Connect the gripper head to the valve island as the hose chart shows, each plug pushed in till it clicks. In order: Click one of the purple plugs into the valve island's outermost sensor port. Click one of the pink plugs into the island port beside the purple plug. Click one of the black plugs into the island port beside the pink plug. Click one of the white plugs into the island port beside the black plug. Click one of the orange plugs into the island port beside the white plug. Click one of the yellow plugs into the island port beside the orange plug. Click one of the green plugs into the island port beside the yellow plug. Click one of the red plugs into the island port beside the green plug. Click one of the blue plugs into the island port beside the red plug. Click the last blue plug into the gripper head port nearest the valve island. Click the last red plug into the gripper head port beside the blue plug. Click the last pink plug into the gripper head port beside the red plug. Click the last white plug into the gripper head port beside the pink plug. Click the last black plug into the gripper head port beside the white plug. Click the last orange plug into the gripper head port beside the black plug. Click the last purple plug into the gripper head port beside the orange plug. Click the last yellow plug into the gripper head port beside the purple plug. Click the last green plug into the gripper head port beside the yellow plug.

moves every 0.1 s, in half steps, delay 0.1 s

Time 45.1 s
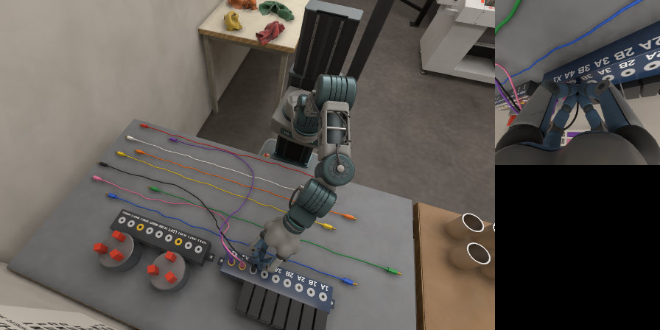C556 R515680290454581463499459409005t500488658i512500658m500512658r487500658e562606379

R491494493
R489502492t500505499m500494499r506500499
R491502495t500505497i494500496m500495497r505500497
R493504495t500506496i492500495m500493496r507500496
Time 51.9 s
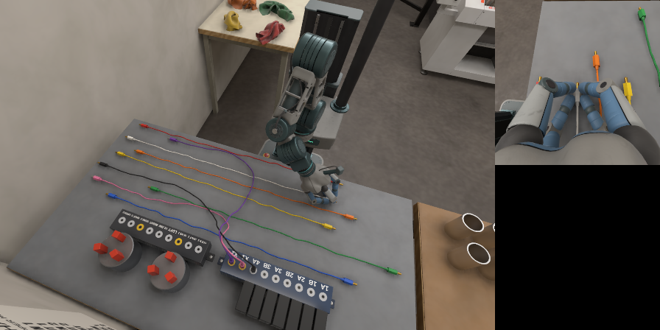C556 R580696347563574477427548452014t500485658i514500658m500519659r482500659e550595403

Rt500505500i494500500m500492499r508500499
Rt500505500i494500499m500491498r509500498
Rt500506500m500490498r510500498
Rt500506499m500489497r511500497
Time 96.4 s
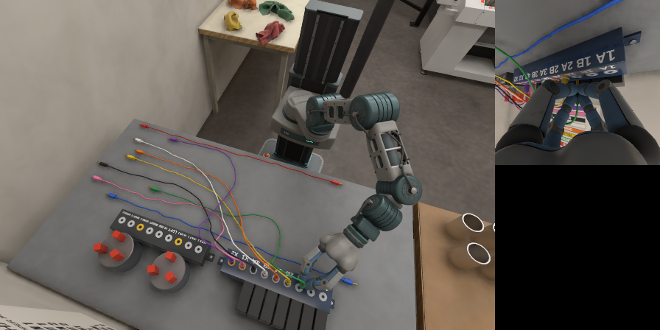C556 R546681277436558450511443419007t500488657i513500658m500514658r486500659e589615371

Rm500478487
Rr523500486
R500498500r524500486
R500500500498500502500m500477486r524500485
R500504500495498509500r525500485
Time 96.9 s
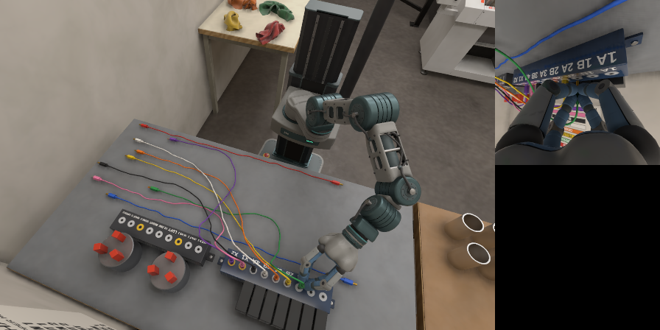C556 R546681277436558450511442419007t500488657i513500658m500514659r486500659e589615370

R500508500492498513500m500476486
R502508500m500476485r525500484
R500506500r526500484
R498506502m500475485
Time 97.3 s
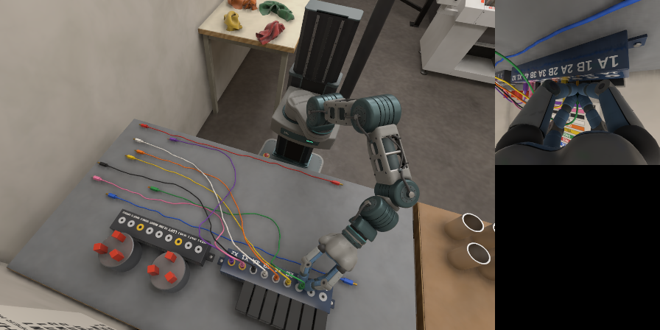C556 R546682277433552447515440421007t500488657i513500658m500514659r486500659e591617370

R498506500m500475484r527500483
R500506500m500474484
R500504500
Rm500474483r528500482
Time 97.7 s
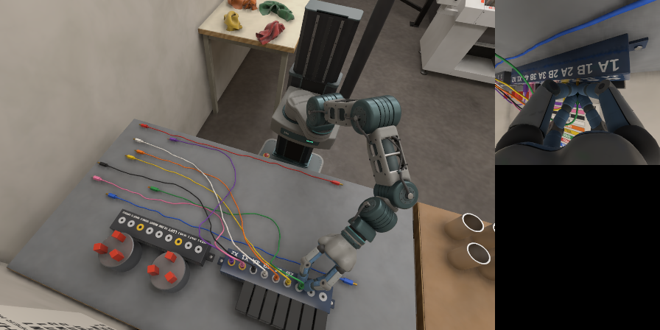C556 R546683277433552447515440421007t500488657i513500658m500514659r486500659e591617369

Rm500473483
hold
Rm500473482r529500481
Rm500472482
R500504500
R500510500m500472481r530500480
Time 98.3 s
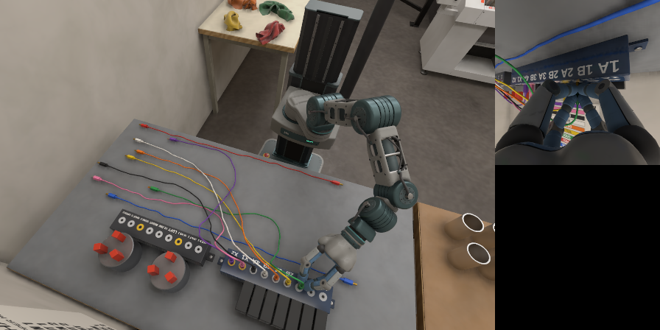C556 R546684277433552447515440422007t500488657i513500658m500514658r486500659e591617369

R500516500m500471481
R500522500
R500524500503500496500m500471480r531500479
R500524502505500495500
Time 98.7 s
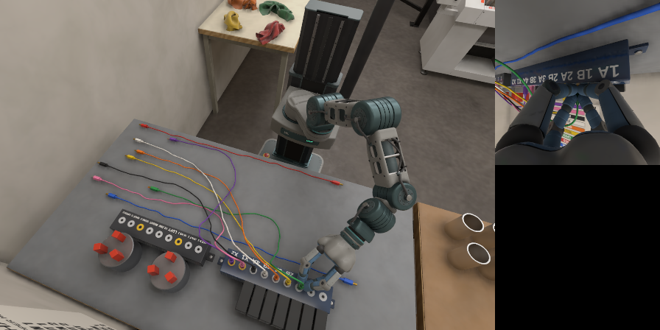C556 R546685277433551447515439422007t500488657i512500657m500514658r486500658e591618369

R498524500516500484500m500470480
R498520500529500470500m500470479r532500478
R498516500537500457500
R498512500539500453500m500469479
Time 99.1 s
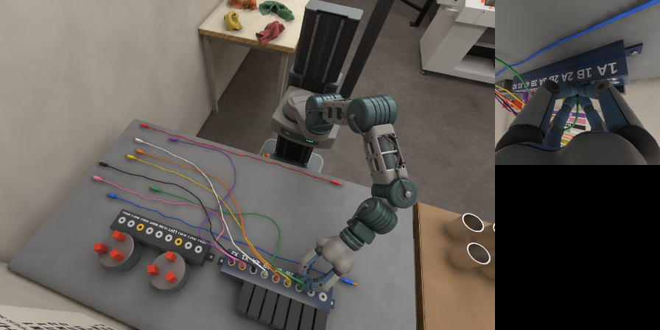C556 R546685277443569455505449414006t500489657i511500657m500515658r486500658e585616369

R502508500531498464500r533500478
R504506503519498479500t500501501i499500501m500474484r527500483
R506504503512498490500t500505500i495500500m500491495r510500495
R506502503i494500500m500496498r504500498
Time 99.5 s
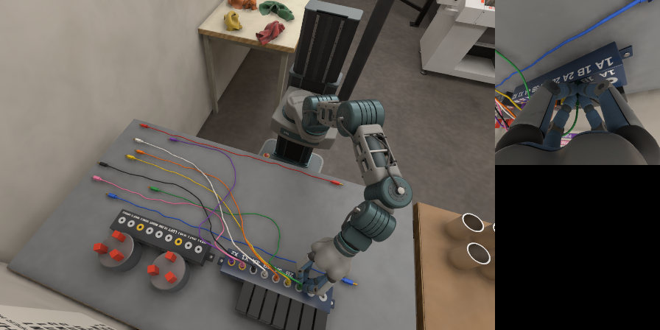C556 R546685277456583466498461408007t500489658i511500658m500515659r485500659e579618366

R504498503t500503498i496500498m500494497r506500497
R504496503t500509494i486500491m500482491r518500491
Rt500518489i474500482m500473484r528500484
Rt500521487i469500478m500470481r530500480
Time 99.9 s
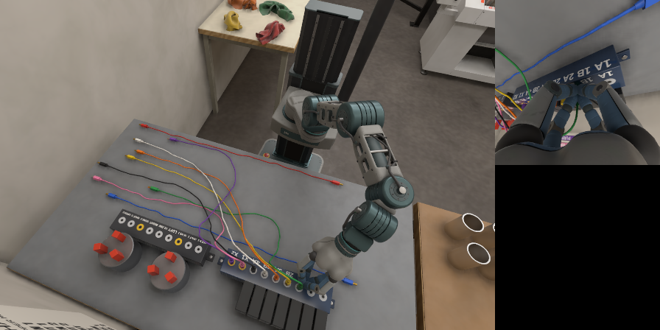C556 R547684277457584467498462407001t500491657i509500658m500510656r490500657e580618366

R498500500m500472481
hold
hold
R500498502t500519488i471500480m500474482r527500481
R502496502t500511493i482500488m500483489r517500489
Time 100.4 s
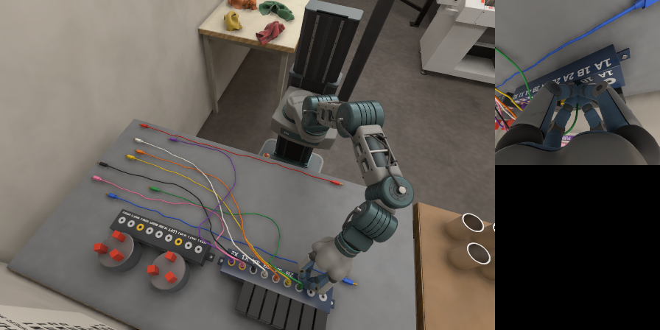C556 R547684277457584467498462407000t500491657i509500658m500509656r490500657e579618367

R505490505t500498498i499500496m500500497r501500497
R509486507t500490501i509500500m500509501r491500501
R509490507t500491501i509500500m500509501r491500501
R506496503e486498500
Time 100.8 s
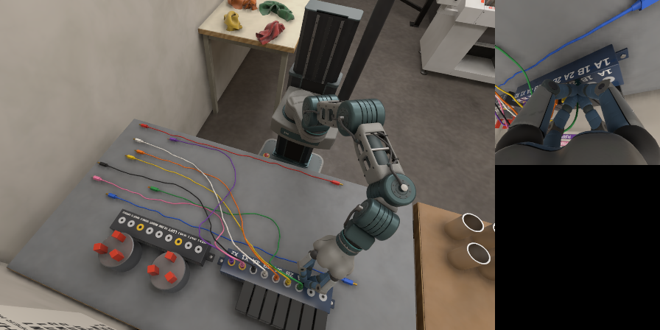C556 R548682279457584467498462407010t500485657i514500657m500514656r486500657e580617368

Rm500503501e476502497
Rr499500500e476506497
Re480508497
Rt500501500m500499500r501500500e482512497
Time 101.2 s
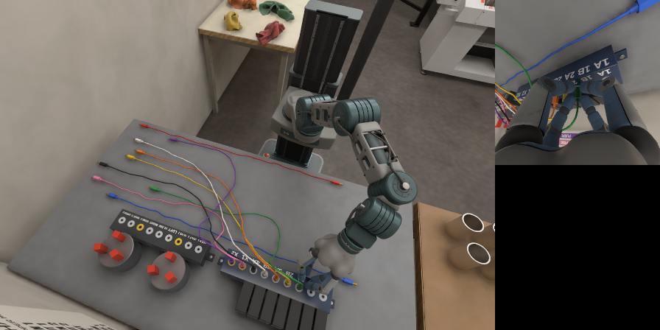C556 R548682279457584467498462407019t500481658i519500657m500519658r481500658e576618367

Ri499500500e484514496
R500498502t500496500i503500500m500503500r497500500e486516498
R514480514t500496500m500504500e494498511
R527462534500502498500
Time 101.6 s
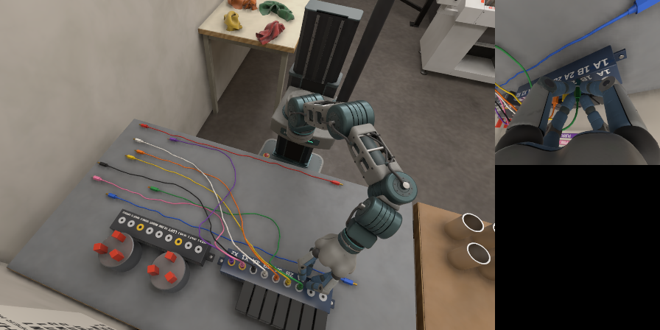C556 R548681279457584467498462407021t500479658i520500657m500520658r480500658e573619368

R544452561502508488500i502500500
R551454580504516474500r499500500
R550460598507524463500
R551468608509530453500
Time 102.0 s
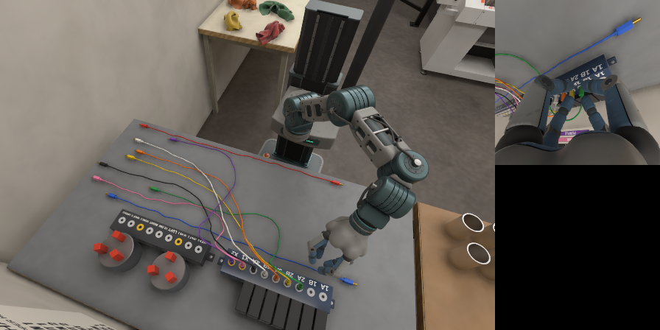C556 R558672292465589471486464408026t500478658i522500657m500522658r478500658e570609379

R554480615509534449500
R549488620510534445500
R545496620512532445500
R540500617512532445500
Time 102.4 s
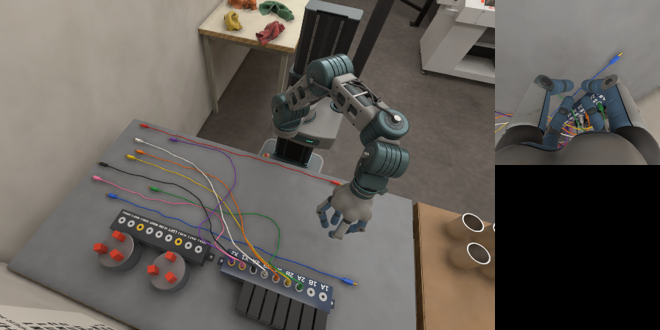C556 R570669316493598480455479413026t500477658i523500657m500523658r477500658e551600400

R542508615510534443500
R545514622511536439500
R546524628513536435500
R544532626514538431500
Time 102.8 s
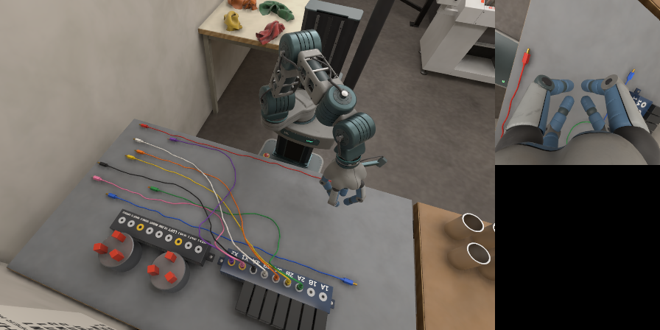C556 R580671341526595483431506428026t500477658i523500657m500523658r477500658e536595420

R540542613511536435500
R531548593510532443500
R521550564508524459500e480506529
R513544536506514475500e489510504
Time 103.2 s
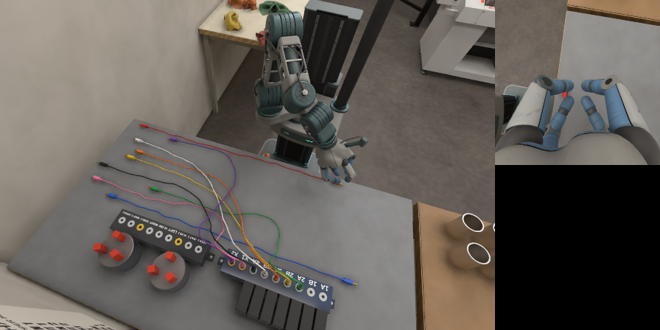C556 R588680362558579478425540447026t500477658i523500657m500523658r477500658e530594433

R506530517
hold
R500504500500500498500
hold
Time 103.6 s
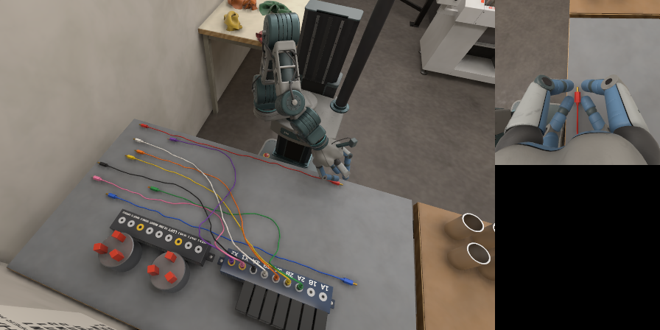C556 R590685365562575477426546451026t500477658i523500657m500523658r477500658e529595433

hold
R502516498
R502532498502498498500
R502542498
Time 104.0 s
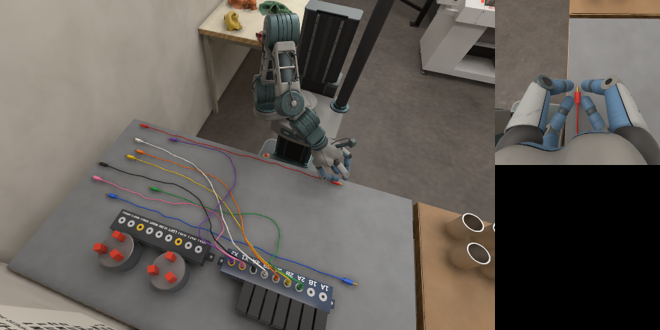C556 R590687365563574477427547451026t500477658i523500657m500523658r477500658e530596430

R500542500500500500500
R500534500
R500524500
R500512500
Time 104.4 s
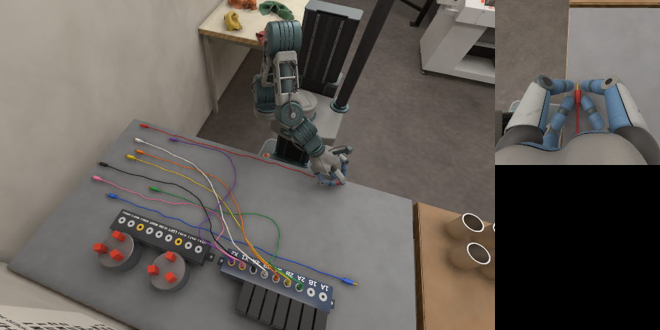C556 R590695365563574478427548451026t500477658i523500657m500523658r477500658e531597425

hold
R500500500
Rt500506500i495500500m500495500r505500500
hold
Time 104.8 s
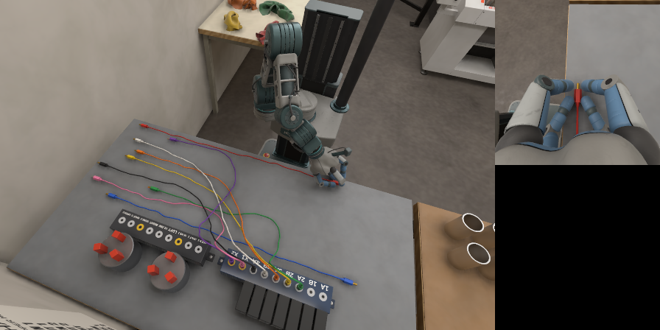C556 R590696365563574478427547451026t500477658i523500657m500523658r477500658e531597424

Rt500506500i495500500m500495500r505500500
Rt500506500i495500500m500494500r506500500
Rt500506499i495500500m500494499r506500499
Rt500506500i495500500m500493499r507500499
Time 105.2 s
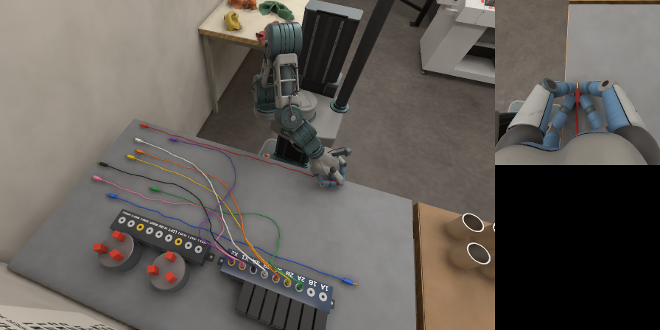C556 R590696365563574478427547451013t500486658i516500657m500518659r482500659e531597424

Rt500505500i495500500m500492499r508500499
Rt500505500i495500500m500491498r508500498
Ri494500500m500490498r510500498
R500500500t500504499i493500499m500489497r511500497
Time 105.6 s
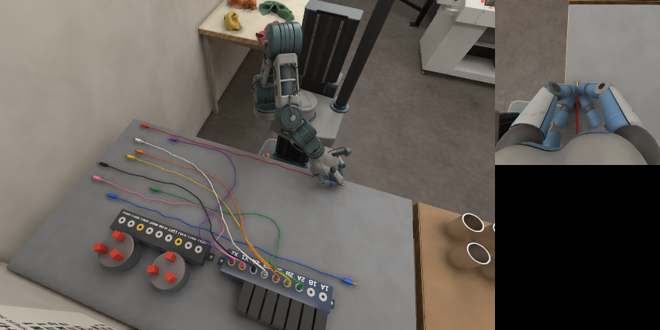C556 R590696365563574478427547451007t500491658i513500659m500517660r483500660e531597424

R500498500t500497499i500500499m500495497r505500497
Ri500500498m500494496r506500496
Rm500493495r507500495
Rm500494496r506500496
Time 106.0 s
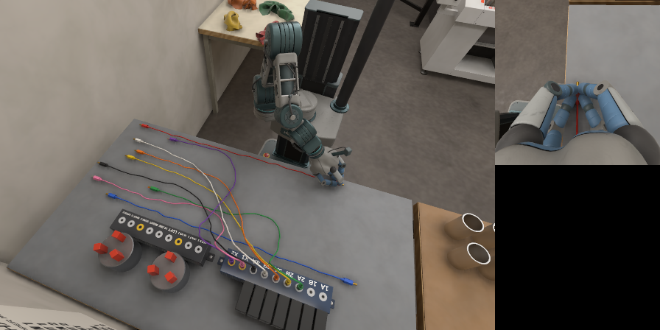C556 R590695365563574478427547451007t500489658i513500658m500515659r485500659e531597425

R500500500m500493495r507500495
R500494500
R500488500m500492496r508500496
R500478500m500491496r509500496
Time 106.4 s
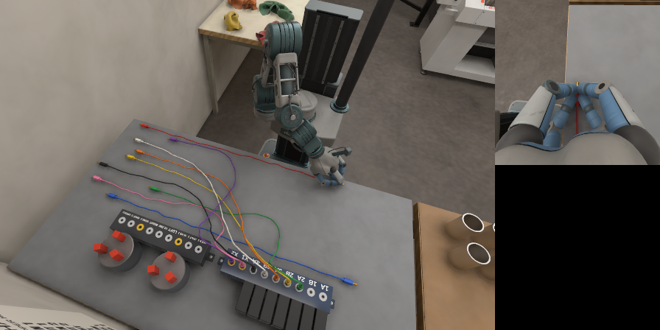C556 R590695365563574478427547451008t500488658i513500658m500515658r485500658e530597425

R500470500
R498464502m500490496r510500496
R496466501m500490495r511500495
R496478501m500489495
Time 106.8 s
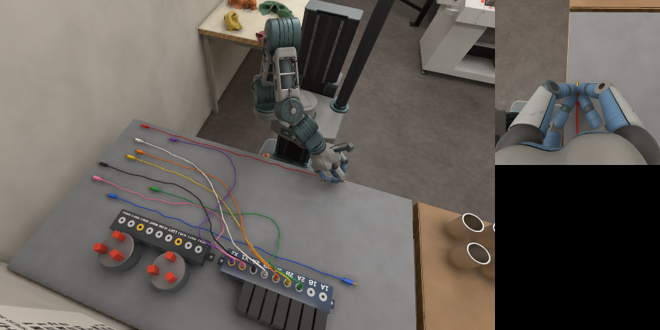C556 R590688365563574478427547451008t500488658i513500658m500515658r485500658e529595430

Rr512500495
Rm500488494
Rm500487494r513500494
Rr513500494
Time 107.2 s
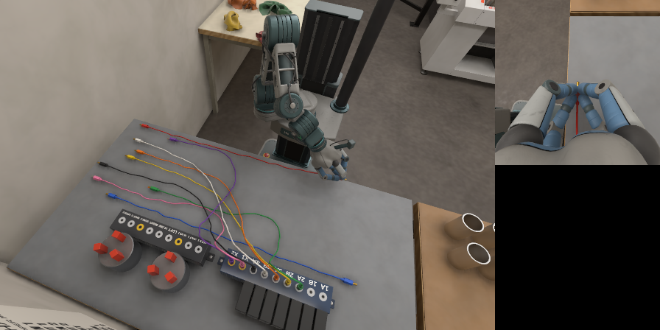C556 R589686366563574478427547451008t500488658i513500658m500515658r485500659e529595431

R499496494500498502500m500486494r514500494
R494486475499496508500m500485493r514500493
R485476453497492520500r515500493
R476468428495484536500m500484492r515500492
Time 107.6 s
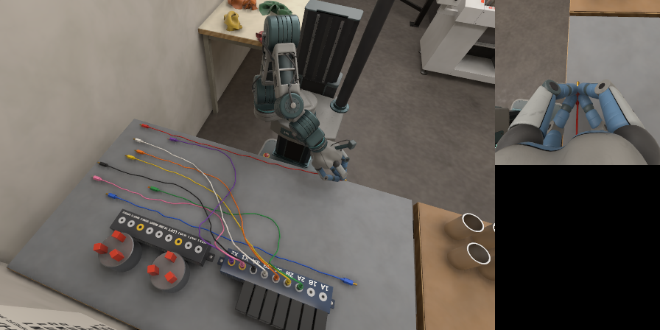C556 R588685362561577479426544449008t500488658i513500658m500515659r485500659e530595429

R473466409493478547500r516500492
R472468399492476553500m500483491r516500491
R470472399490476557500
R472476403490476557500r517500491
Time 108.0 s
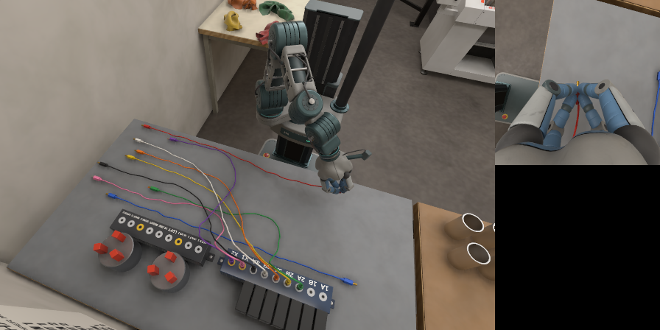C556 R581678344535592482425516436007t500488658i513500658m500515659r486500659e537596417

R473478405490476557500m500482490r517500490
R474482403490476557500
R473486405489476559500r518500490
R473490407489476559500m500481490
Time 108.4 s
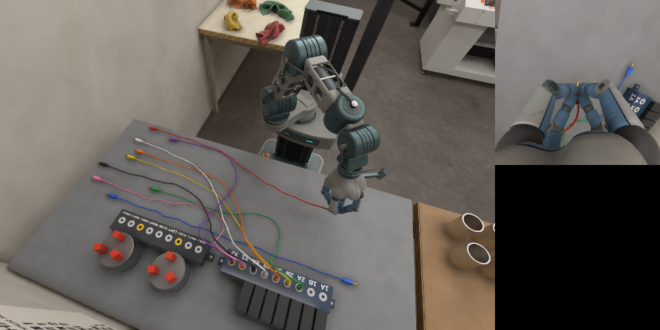C556 R574674323501598479438484423007t500488658i513500658m500514659r486500659e551600401

R475494409489476559500m500481489r518500489
R473496411489476561500r519500489
R471500411489476561500m500480489
R469504411489476561500
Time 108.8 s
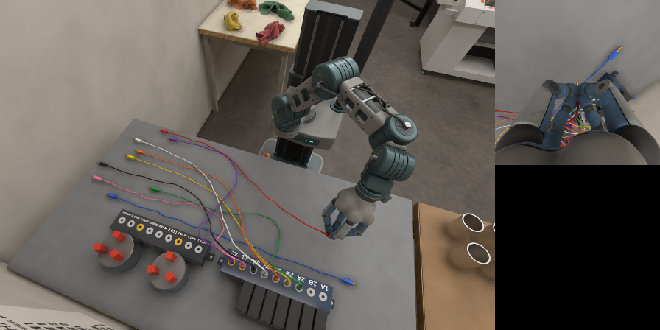C556 R568673306472591471461461417007t500488658i513500658m500514658r486500658e567605389

R467508410489476561500m500480488r520500488
R467514410489476559500
R468518416490478553500m500479488r521500488
R472524429492484539500
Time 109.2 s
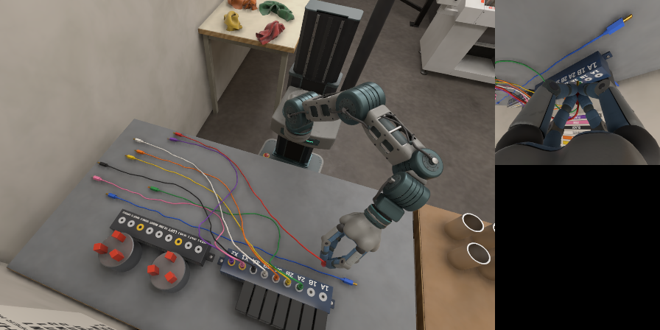C556 R560675285442569457499446416007t500488658i513500658m500514658r486500658e584618372

R476526446494490525500m500478487r522500487
R483526465496494514500
R487524480
R493514491498498502500m500477486r523500486
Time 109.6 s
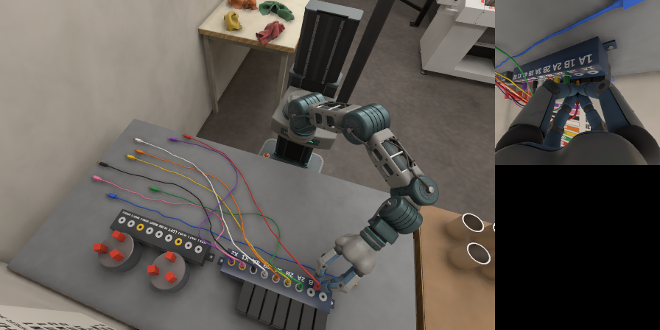C556 R555680274435558451512445418007t500488658i513500658m500514658r486500658e586625367

hold
hold
Rr524500486
Rm500476485r524500485
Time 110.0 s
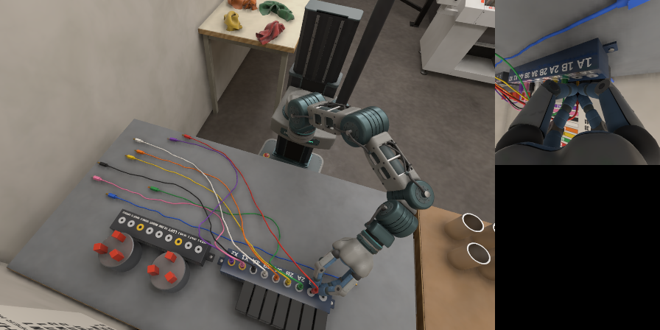C556 R554681274435558451513444418007t500488658i513500658m500514658r486500658e586626367

R500500500r525500485
Rm500475485
R500502500m500475484r525500484
R498506502496500501500m500474484r526500484
R496510501493500503500
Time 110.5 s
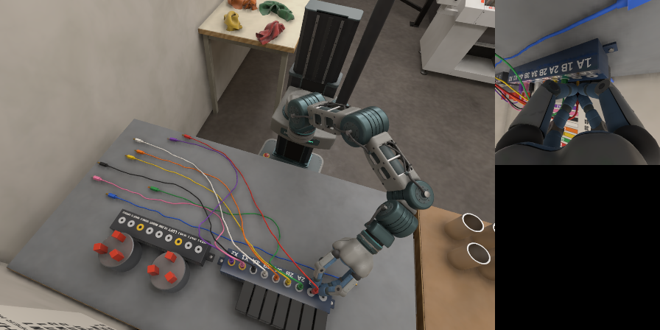C556 R554681274435557450513443419007t500488658i513500658m500514658r486500658e586626367

R498508502m500473483r527500483
R500506502500500502500
R500506500
R500506500m500472482r528500482
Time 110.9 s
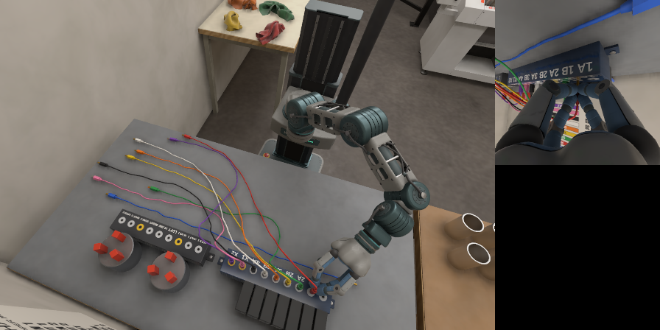C556 R554683274434555449514442419007t500488658i513500658m500514659r486500658e586626367

R500506500
hold
R500504500m500471481r529500481
hold
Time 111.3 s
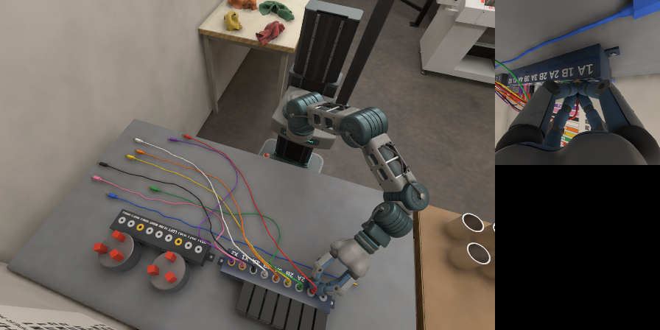C556 R554684274434555449514442420007t500488658i513500658m500514658r486500658e586626367

hold
R500508500m500470480r530500480
R500512500
R500518500
R500524500m500469479r531500479e496514497
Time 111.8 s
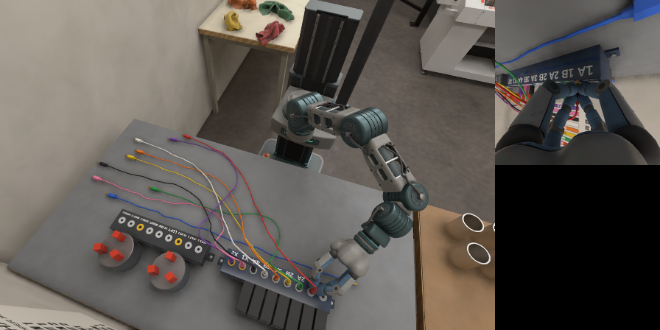C556 R554684274434555449514442420007t500488658i513500658m500514658r486500658e586627366

R500522500503500496500
R500524500509500491500
R500524500519500481500m500468478r532500478
R500522500529500468500
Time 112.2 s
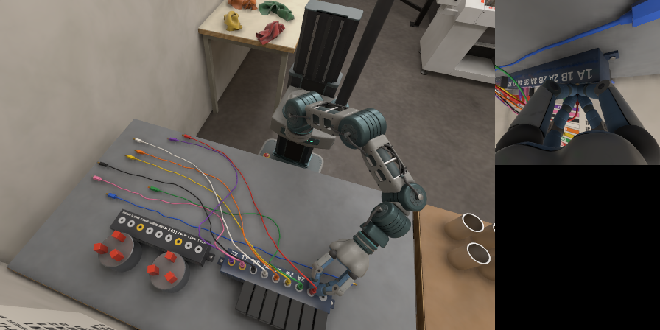C556 R554685274435557450512442419006t500489657i511500657m500514658r486500658e584627366

R498516500536498459500
R500512500536498459500m500467477r533500477
R504510503526498472500i502500501
R504508503516498484500t500504500i496500500m500480488r520500488
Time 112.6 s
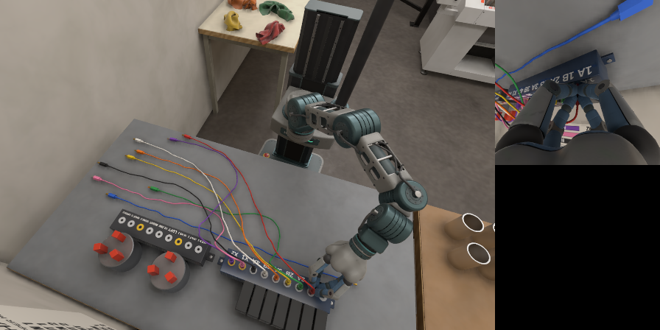C556 R554685274453580463500458409007t500489657i512500657m500515659r486500659e579626363

R504506503t500505500m500492496r508500496
R506502503t500506500i495500500m500496498r504500498
R504500503t500504497i494500497m500491496r509500496
R504498503t500511492i483500489m500480489r520500489
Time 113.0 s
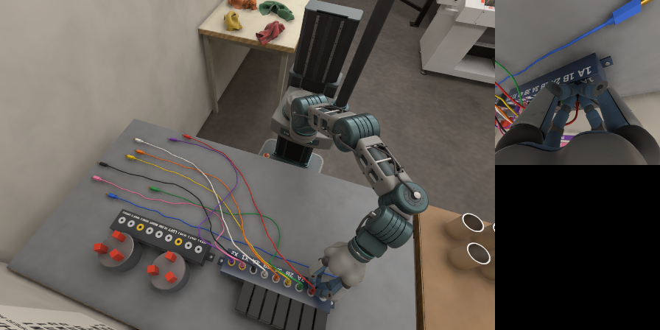C556 R554685274457584467499462407005t500490659i511500659m500515658r485500659e580627362

Rt500520487i472500481m500471482r529500482
Rt500522487i469500479m500471481r530500480
R498500500500502498500i470500479m500472481
hold
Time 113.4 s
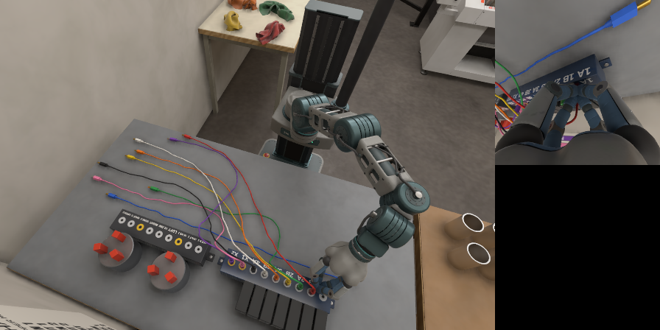C556 R555685275457584467499463407000t500492657i509500658m500509656r490500657e580627362

R498500500
hold
Rt500517489i473500482m500476484r525500483
R502498502t500506494i487500490m500489492r512500491
R503494505t500494499i504500498m500504499r497500499
